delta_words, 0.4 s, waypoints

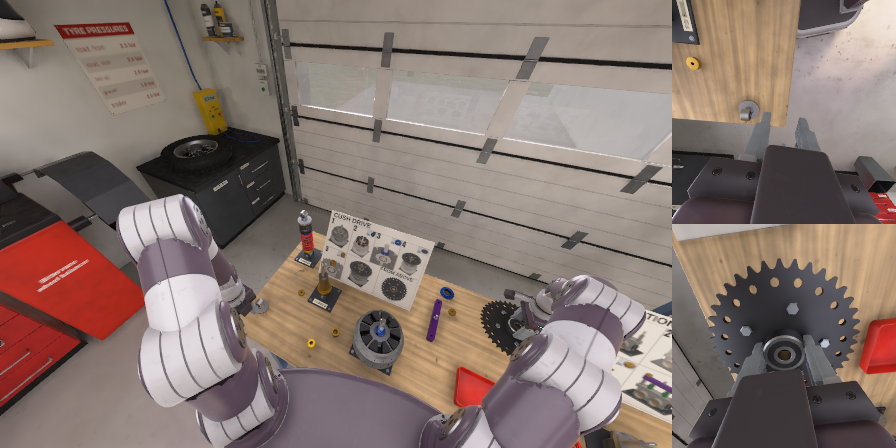R 614 779 306, -1 100 0, -39 0 -92, 54. L -289 704 311, -1 100 0, -53 0 -85, 37. Base. Camera 880, 0 69 72, 100 0 0

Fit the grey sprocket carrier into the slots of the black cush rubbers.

R left 1 up 8 tipaway 0 close 17 L left 1 near 1 tipaway 0 B500500500
